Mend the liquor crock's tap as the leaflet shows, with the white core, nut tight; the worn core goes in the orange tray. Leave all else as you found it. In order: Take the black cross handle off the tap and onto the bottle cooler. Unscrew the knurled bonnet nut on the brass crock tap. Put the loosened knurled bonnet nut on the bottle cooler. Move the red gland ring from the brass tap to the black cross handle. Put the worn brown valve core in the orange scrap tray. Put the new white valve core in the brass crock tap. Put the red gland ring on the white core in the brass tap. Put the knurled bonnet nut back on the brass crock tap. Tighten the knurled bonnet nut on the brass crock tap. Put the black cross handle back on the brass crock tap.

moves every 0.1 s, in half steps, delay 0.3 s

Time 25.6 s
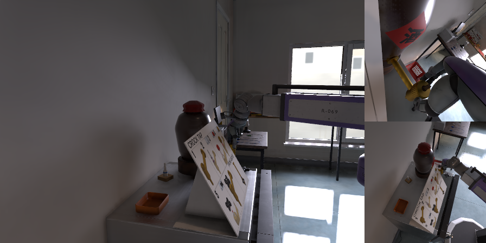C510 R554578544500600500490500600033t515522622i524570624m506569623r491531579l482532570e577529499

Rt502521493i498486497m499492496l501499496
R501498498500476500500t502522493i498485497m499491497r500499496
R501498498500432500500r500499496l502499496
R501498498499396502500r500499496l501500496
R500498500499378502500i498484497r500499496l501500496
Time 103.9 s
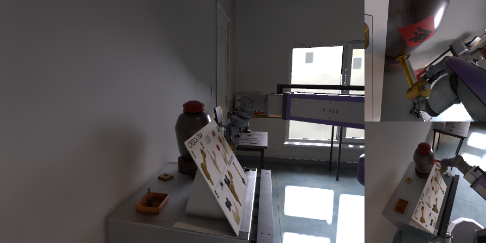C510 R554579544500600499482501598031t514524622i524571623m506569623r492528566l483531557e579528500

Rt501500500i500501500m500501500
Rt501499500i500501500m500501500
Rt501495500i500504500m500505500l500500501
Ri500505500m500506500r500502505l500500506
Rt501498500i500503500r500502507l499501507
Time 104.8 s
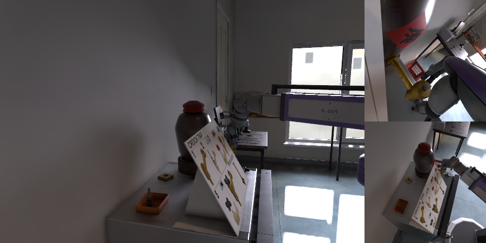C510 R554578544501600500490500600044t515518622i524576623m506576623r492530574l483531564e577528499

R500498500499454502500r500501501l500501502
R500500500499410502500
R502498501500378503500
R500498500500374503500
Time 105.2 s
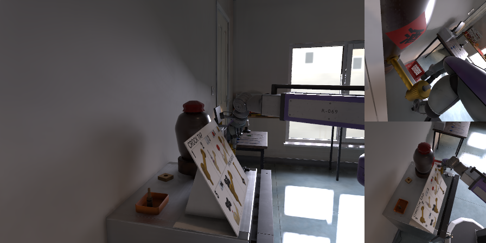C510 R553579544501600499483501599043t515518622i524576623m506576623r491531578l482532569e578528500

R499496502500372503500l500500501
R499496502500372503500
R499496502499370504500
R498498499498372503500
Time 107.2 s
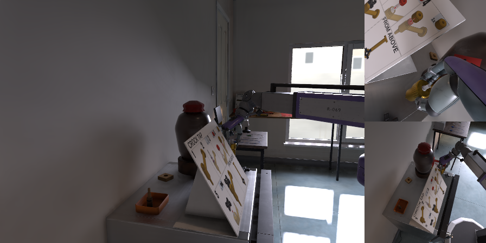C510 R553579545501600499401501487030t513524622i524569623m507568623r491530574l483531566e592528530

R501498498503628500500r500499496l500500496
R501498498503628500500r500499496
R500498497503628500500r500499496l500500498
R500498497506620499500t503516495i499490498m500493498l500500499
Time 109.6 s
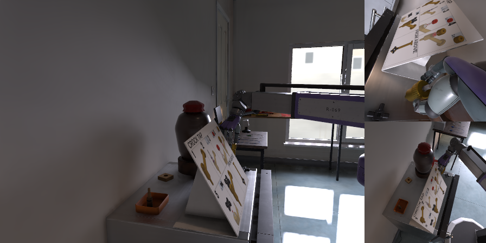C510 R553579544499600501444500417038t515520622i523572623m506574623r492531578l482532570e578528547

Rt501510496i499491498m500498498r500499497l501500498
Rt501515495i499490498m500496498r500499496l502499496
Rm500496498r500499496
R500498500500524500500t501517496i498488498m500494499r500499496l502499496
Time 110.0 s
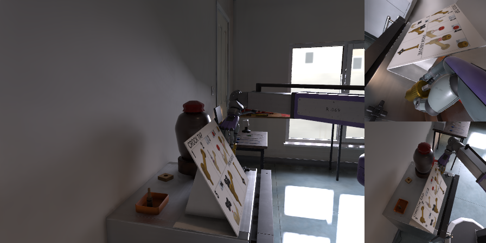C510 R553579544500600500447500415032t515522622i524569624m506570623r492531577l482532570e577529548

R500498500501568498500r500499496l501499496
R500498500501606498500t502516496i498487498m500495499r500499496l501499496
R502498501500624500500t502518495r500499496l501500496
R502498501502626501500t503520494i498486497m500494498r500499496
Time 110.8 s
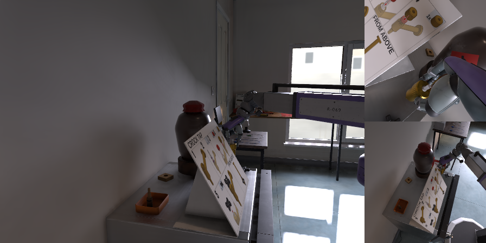C510 R553579544501600499400501498030t514523622i525568624m506568622r492528568l484530560e592529527

R501498498503626500500
R501500498503628500500i496485497r500500497l500501499
R501500498504628498500
R501498498504602498500t503511498i498492499m500497499r500500499
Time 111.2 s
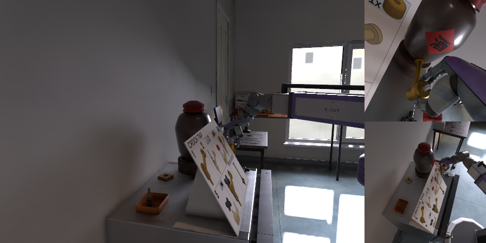C510 R553579545500600498431502572030t514523622i525568624m507568622r492528566l483531557e590529508

R500498500504556498500t500501500i501500500m501500500r500500501l500500501
Rt500499500i501501500m500501500
R501498498500504497500m500501500r500500501
R501500498500478497500i500501500m500501500
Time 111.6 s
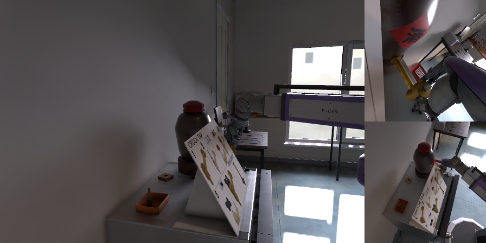C510 R553579545499600500489500599032t514522622i525568624m507568622r492528564l483531556e578529499

R500500500500432497500t501500500i500502500m500501500
R500500500500394500500t501496500i500505500m500505500r500500501l500500501
R500498500500376503500t501494499i500509499m500508500r499501505l500500502
R500496500500372503500t500496499i499508499m500506500r499501505l500500505
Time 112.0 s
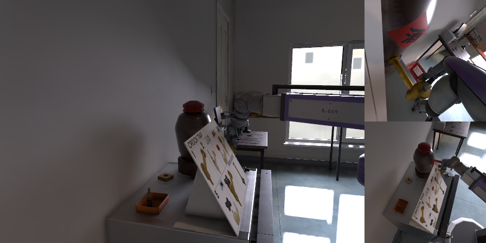C510 R553579544501600499474501597035t514521622i525570624m507571622r492528566l483531557e581529500

R499496502500370503500t500499500i499503499m500502500r499502508l500500510
R499496502499370502500t500502501i499499500r500502507l500501509
R499498502498372503500r500502506l500501507
R500498500498372503500t500502500l500502504
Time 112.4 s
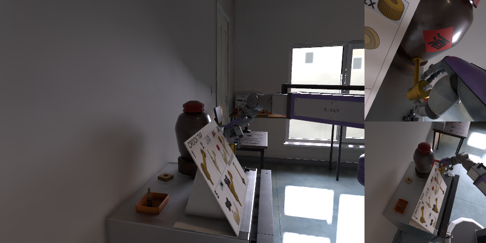C510 R553579544502600500412501548047t515516622i524578623m507577622r492529572l483531563e592529513

R500498497496372502500l500501502
R500498497497370500500l500501502
R500498497497370500500
R501498498497396500500t500503500i500494500m500498501l500500501
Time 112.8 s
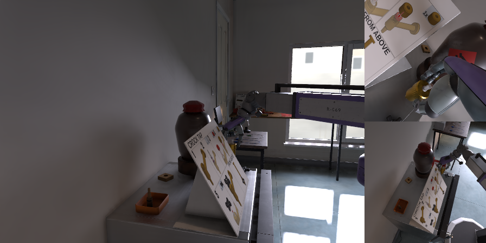C510 R553579544500600501406501467043t515519622i524577623m507577622r492532578l482532569e590529534

R500498500497442498500t500506500i500490500m500494501
Rt500509500m500491500
R501498498498496499500t500511500i500492500m500490500
R501498498500522500500t500499500i499497500m500494500
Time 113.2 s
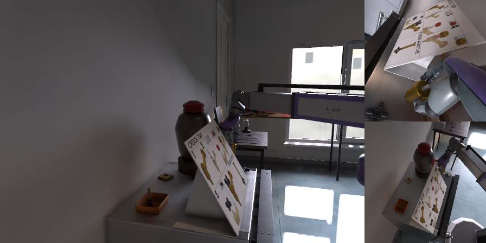C510 R553579544500600500446500416037t515521622i524571623m507575623r491532578l482532570e578529547

R501500498500568500500t501505498i499493499m500499499
R501500498500606500500t502513496i498489498m499495497r500499496l501500498
R502500501500626500500t503522493i498487497m499492496l501499496
R502498501500628500500t504523493i498487497m499491497r500499496l502499496
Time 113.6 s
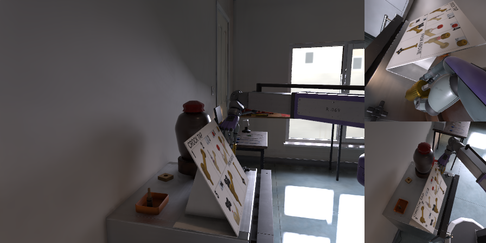C510 R553579544500600500434500425032t514521623i524569624m507568624r491532578l482532570e580529545

R502498501502630501500r500499496l502499496
R503498500502628501500i498486497r500499496l501499496
R503498500503630500500t503521493r500499496l501499496
R503498500503628500500m500493497r500499496l501499496
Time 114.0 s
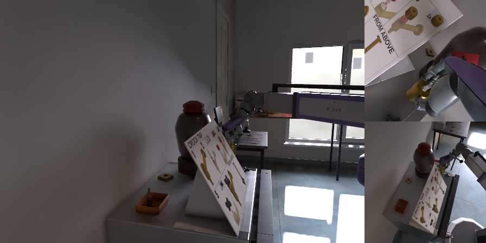C510 R553579545501600499400501497030t514523622i524568623m506567622r492530574l483531565e592529528

R501498498504628501500r500499496
R502498497503628500500t504521494r500499496l500500498
R501498498504628498500m500492498r500499496
R501498498504602498500t502510498i499493499m500496499r500500499
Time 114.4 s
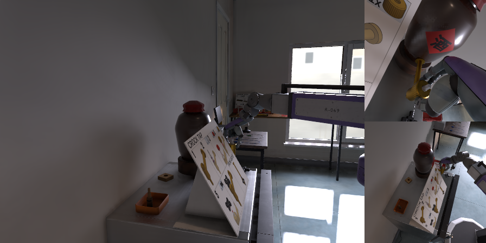C510 R553579545500600498431502572030t514523622i524568623m506568622r492529570l484530560e590529508

R500498500504558498500t500499500i500499500m500499500r500501502l500500501
R500498500i500501500m500501500
hold
Rt501500500i500501500m500501500
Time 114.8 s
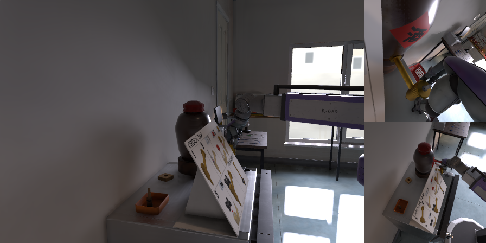C510 R554579545500600500489500599032t513522622i524569624m506568622r492529568l483530559e578529499

Ri500501500m500501500
Rt501496500i500505500m500505500l501500501
Rt502494500i500508500m500506500r500501503l500501504
Rt501496499i500506499r500500504l499501505
Rt501500500i499502499m500503500r499501506l499502506
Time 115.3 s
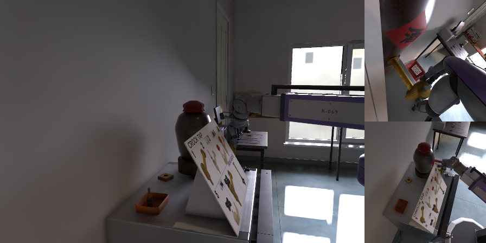C510 R553579545500600500491500600037t513520622i524572624m506571623r492529570l483530560e577529499

R501498498500488500500t500502500r499501503l499501506
R500500500500450500500r499501503l500501506
R500500500500408500500r500501502l500501502
R500500500499382502500l500501502
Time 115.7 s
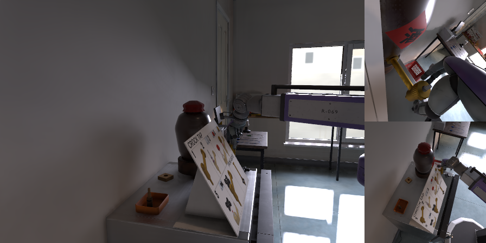C510 R553579545500600500489500599045t515517622i523577623m506576623r491530576l482531567e577529499

R500498500499374502500l500501502
R500496500500372503500
R500496500499372504500
R500496500498372503500
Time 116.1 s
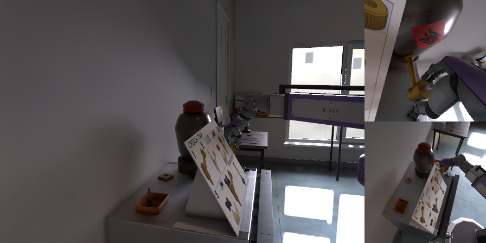C510 R553579544502600499429502571044t515518622i523577623m506577623r491531578l482532570e589529507

R499498502498372503500
R498498499498370503500
R498498499496370502500
R500498497497372500500
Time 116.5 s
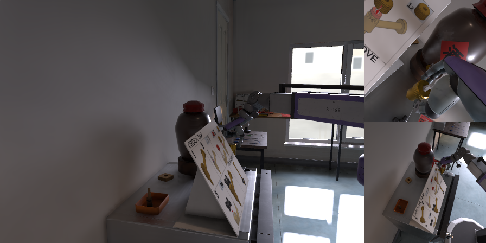C510 R553579544501600501400501496044t515518622i523577623m506577623r491532578l482532570e592529527

R501498498498382499500t500502500i500498500m500498500
R501498498498424499500t500505500i500495500m500495500
Rt500508500i500492500m500492500
R501498498498492499500t500510500i500490500m500490500
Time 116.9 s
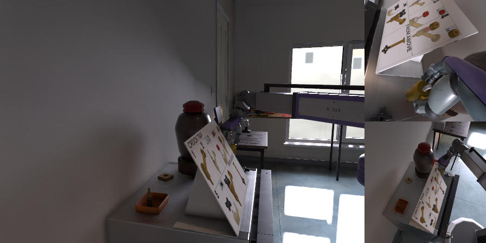C510 R553579544500600501435501424043t515518622i523576623m506576623r491532578l482532570e581529545

R501498498498508499500t500499500i500491500m500495500
R500500500498548499500t501504499i500501500m500499499
R500500500500594500500t502513496i499498499m500496498r500499496l501499498
R502500501500620500500t503521494i499495498m500493497l501499496
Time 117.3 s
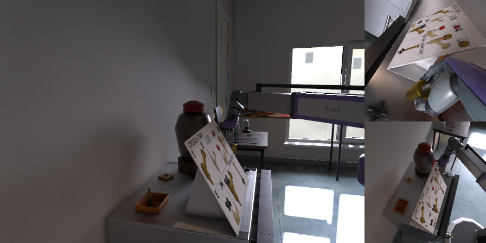C510 R553579544500600500446500416033t515522623i524569623m506569624r491532578l482532570e578529547

R500498500502628501500t503520494i499492498m500492497r500499496l502499496
R500498500502630501500t503520494i499490498m500491497r500499496l502499496
R501498498502630501500r500499496l501500496
R501498498502628501500r500499496l501499496
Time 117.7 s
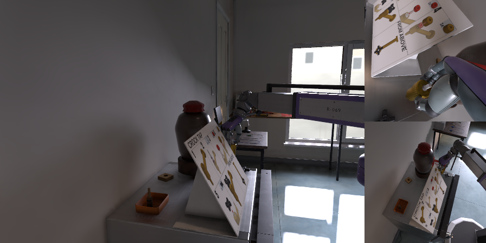C510 R553579545501600499405501468031t515524622i524570623m506568622r491531575l483531567e590529535

R501498498503628500500r500499496l501499496
R501498498503628500500r500499496l501500496
R501498498504628501500
R501498498504628501500r500499496
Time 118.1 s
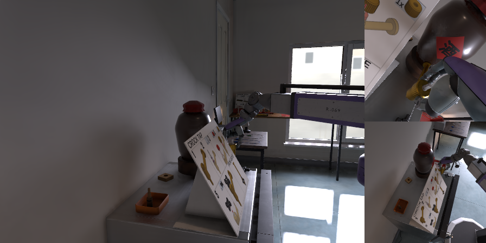C510 R553579545501600498413502549030t515524622i524570623m506568622r492529571l484530561e592529514

R500498500506618499500t502514496i499493499m500494498
R500498500503578500500t501504500i500498500m500498500r500500501
Rt500499500i500501500m500501500l500500501
R500498500501508498500
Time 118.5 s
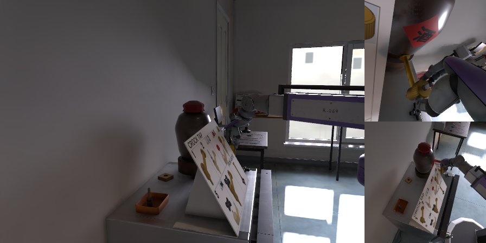C510 R554579544500600499475501597030t514524622i524570623m506568622r492528568l484531558e581529500

R500498500501492498500t501500500i500501500m500501500
R498498499500450500500t501500500i500501500m500501500
R498500499500406500500t501498500i500504500m500504500
R500498500500380500500t500497500i500503500m500504500
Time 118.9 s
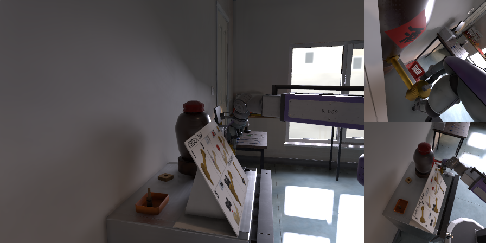C510 R553579544500600500489500599034t514521622i524571623m506570622r492529569l484531559e578529499

R500498503499374502500i500501500
R500496503500372503500i500501500m500503500r500501503l500499504
R499498502499372504500r500502505l499501508
R498498499498372503500t501500500i499502500r500502506
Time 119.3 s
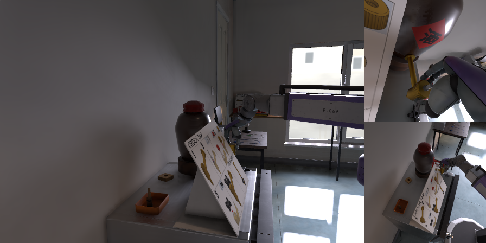C510 R553579544502600499429502571040t514519622i524574623m506574623r492529569l484531559e589529507

R498498499498370503500r500501503l499501504
R498496499498370503500r499501503l500500503
R501496498497372500500l500501504
R501498498497372500500l500501502
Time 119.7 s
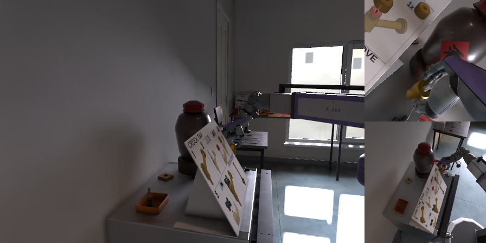C510 R553579544501600501400501495043t515519622i524576623m506576623r492531576l483531566e592529527

R501498498497382500500t500502500i500499500m500499500l500501503
R498498499497422500500t500506500i500495500m500495500l500501502
Rt500509500i500492500m500492500
R501498498t500511500i500490500m500490500
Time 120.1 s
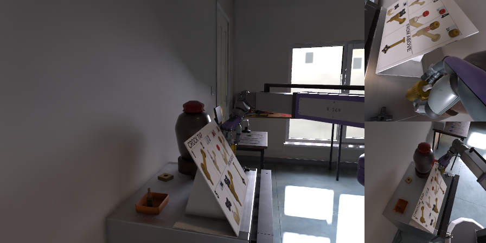C510 R553579544499600501435500424042t515519622i523576623m506576623r491532578l482532569e581529545

R501498498498508499500t500501499i500497500m500501500
R501500498498548499500t501509497m500500499r500499497l500500499
R501500498500590500500t502517494i499495498m500495497r500499496l501499496
R501500498500616500500t503520493i499493498m500492497
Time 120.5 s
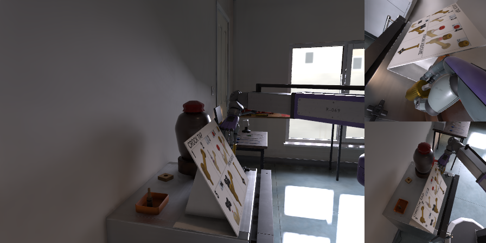C510 R553579544500600500446500416032t515523623i524570623m506569623r491532578l482532570e578529548

R501498498500624500500t504519494r501499496l502500496
R501498498500624500500t504520495i499490499m500492498r500499496l502500496
R501498498502624501500t504520494r500499496l501500496
R500498497503624500500r500499496l501499496
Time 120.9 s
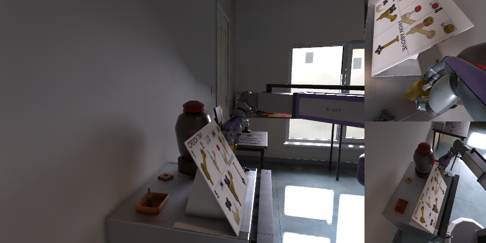C510 R553579545501600499406501466030t514524621i524570622m506569622r491531575l483531565e589529536

R500498497503626500500r500499496l500499496
R500498497503624500500t505520494r500499496l500500497
R501498498504624501500t508520494m499491497r500499496l500500498
R501498498503624500500t511520494r500500496l500500498
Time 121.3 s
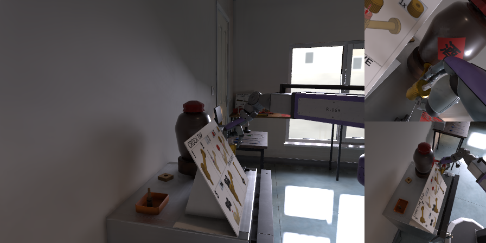C510 R553579545501600498410502544030t512524621i524569623m507569622r492529570l484531560e593529515

R498496499503614500500t514519495i497490498r500500496
R497496498506576499500
Rt516518494i497489497m500495498r500500497
Rt518519494m500496499
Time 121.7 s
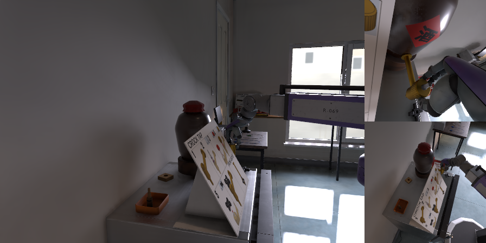C510 R554580545500600498468502595027t508527621i525570623m506567622r492529566l483531557e583529501

hold
R491496499500502500500t514518495
Rt508508498i499495499m500498499r500500499
R491496499500500500500t500499500i500500501m500500499r500500501
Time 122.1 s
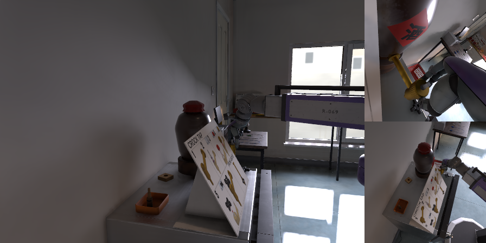C510 R555579545500600500482500598025t508528621i523569623m506565621r492528565l483531556e580529499

Ri500501500m500501500r500500501
R494496498500502500500r500500499
R497488498t502500500i500501500m500501500r500500499
R497472498t503500500i500502500
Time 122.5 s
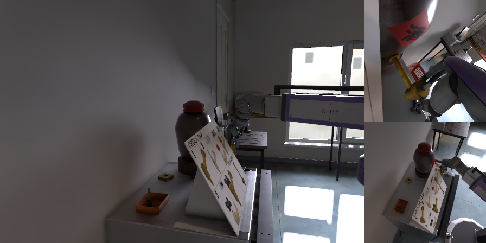C510 R554579545500600500482500598029t505525621i523570623m506567621r492528566l483531556e580529499

R498452499t504496500i500505500m500505500r500500501l500500501
R500436500t507495500m500507500r500501505l500500502
R504436501500498500500t506497501m500504501r500501506l500500508
R510446503500496500500t504497501i501504500m500504501r499502508
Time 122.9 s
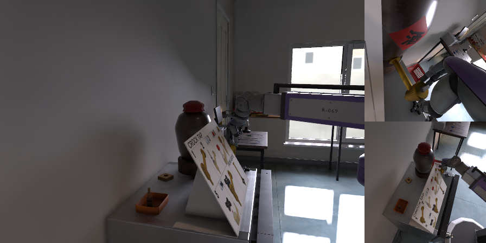C510 R553575545500600500483500598033t507523621i523573623m506570622r492528566l483531556e579526499

R524484507500490500500t503498501i501503500r499502507l499501507
R542534513498482499500i500501500r500501503
R552576517498476499500r500501503l499502506
R552598520500472500500i500499500m500501500l500501505
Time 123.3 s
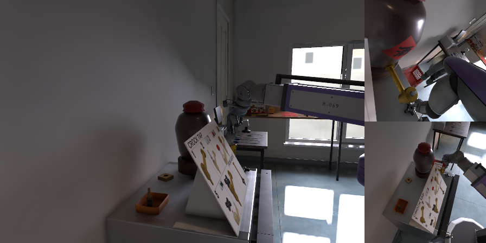C510 R555565545500600500480500598044t513518622i524578623m506576623r491530575l483531564e581518500

R543606518502472501500l500501502
R537610517502474501500l500500501
R528600512500480500500
R519582508500486500500l500500501
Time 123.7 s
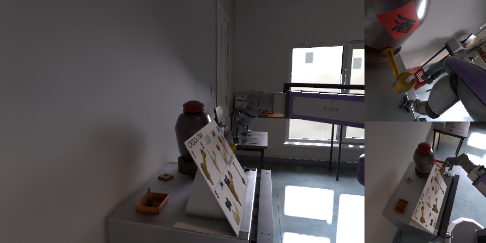C510 R564582549501600500463500593045t514517622i524577623m506577623r491531578l482532570e592531504

R509554504
hold
hold
R501498498
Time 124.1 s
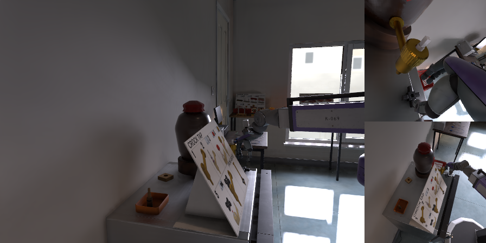C510 R568599551500600500454500589045t514517622i524577623m506577623r491531578l482532570e598545507

hold
R501500498500502500500
R500506500500508500500
R501516498500514500500
R501534498499514502500
R501544498500510500500
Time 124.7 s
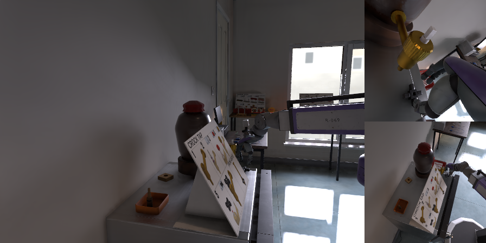C510 R569600551500600500455500589045t514517622i524577623m506577623r491531578l482532570e598546506

R500540500
R500526500t501503500i500498500m500498500
R501512498t501506500i500494500m500495500
R501506498t500509500i500491500m500492500
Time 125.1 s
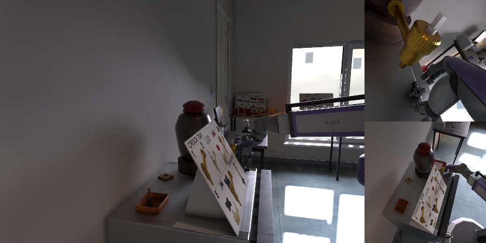C510 R569606551500600500462500592045t514517622i524577623m506577623r491531578l482532570e596551506

Rt500510500i500490500m500490500
Rt500501499i500497500m500499500
Rt501510497i499497500m500497499r500499498l501500499
Rt502519493i499494498m500493497r500499496l502499496
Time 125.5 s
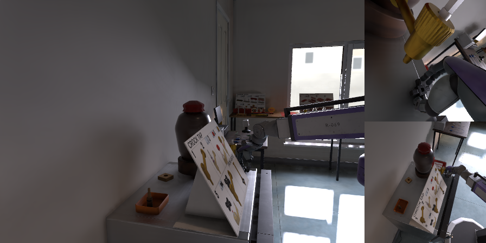C510 R569609550500600500462500593032t515524622i524570623m506571623r491531578l482532570e596553506

Rt502522492i499491497m500490496
R502488501t502519493i499490497r500499496l502499496
R502472501t501520494i499489498m499487496r500499496l501499496
R507444505r500499496l501499496
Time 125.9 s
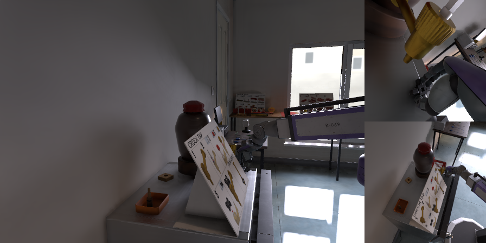C510 R569609550500600500462500592027t515527621i523569623m506570623r492531576l483531567e596553506

R514418508502498501500t501518494r500499496l501500496
R513396509502496501500r500499496l501500497
R504386505500494500500r500499496
R488384499500492500500r500499496l500500498
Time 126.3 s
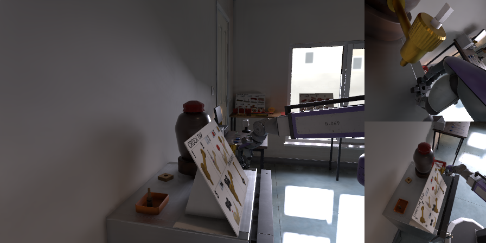C510 R569602551500600500462500592022t516530621i523566622m507568622r492529572l484530562e597546506

R475386494500492500500
R456398483500490500500r500500496l500501499
R434416473499490502500
R425446467499490502500
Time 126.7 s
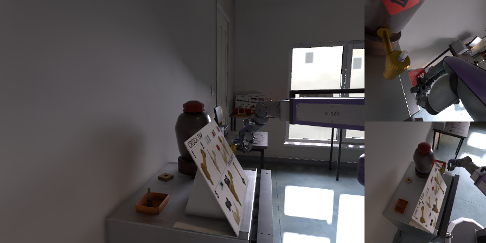C510 R570581552500600500458500591022t516530621i522566622m507567622r492528568l484530558e597529506

R430476467500492500500
R453496476498494499500t500518494r500500497l501500500
hold
R495500497
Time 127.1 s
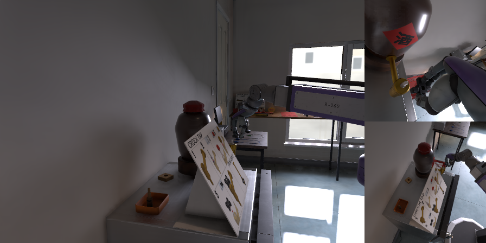C510 R558567547500600500453500588023t516529621i522566622m507568622r492528566l483531557e588519504

hold
hold
R502502497502496501500
R503502495502494501500
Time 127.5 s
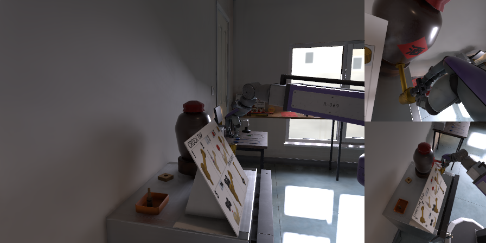C510 R553567545500600500451500587024t515528622i522566622m507568623r492528564l484531556e586519503

R503502495502494501500
hold
hold
hold
